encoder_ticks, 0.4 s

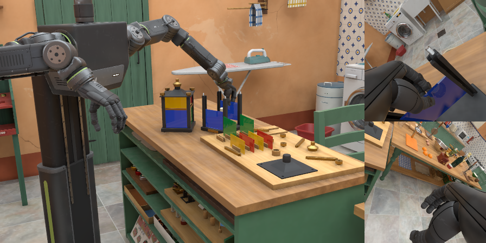R joints 112 96 -107 128 -97 59 -166, 416 -342 302, 0 0 -100, 94 34 0, 40, tips 13 13 104, 18 66 105, 3 66 106, -10 66 102, -23 68 92. L joints 38 102 -84 83 55 -36 92, 267 729 121, -4 0 -100, -23 -97 0, 0, tips 13 -33 105, 20 -45 105, 5 -45 105, -8 -35 47, -18 -35 43. Torso joints 861. Base. Camera 1060 -1078 572, -49 83 -26, 86 50 -3
3318,3143,833,3507,939,2720,162,40,13,13,104,18,66,105,3,66,106,-10,66,102,-23,68,92,2479,3207,1092,2997,2672,1633,3100,0,13,-33,105,20,-45,105,5,-45,105,-8,-35,47,-18,-35,43,861,0,0,2048

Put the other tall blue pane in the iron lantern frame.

3318,3143,833,3507,939,2720,162,40,13,13,104,18,66,105,3,66,106,-10,67,102,-23,67,92,2469,3173,1070,2969,2638,1654,3144,0,13,-46,100,19,-40,103,4,-38,102,-8,-36,46,-18,-35,42,861,0,0,2048
